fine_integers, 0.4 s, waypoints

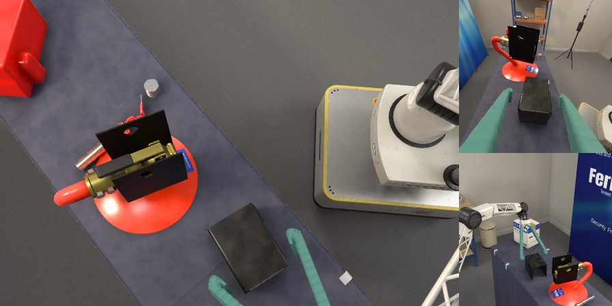R 626 546 996, 41 -58 -70, -81 -58 0, 172. Camera 686 576 1935, 2 -28 -96, -100 -8 0
62565,54560,99593,23236,-11970,9695,17198

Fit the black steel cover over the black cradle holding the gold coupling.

65617,50403,94334,23376,-11933,9580,14798
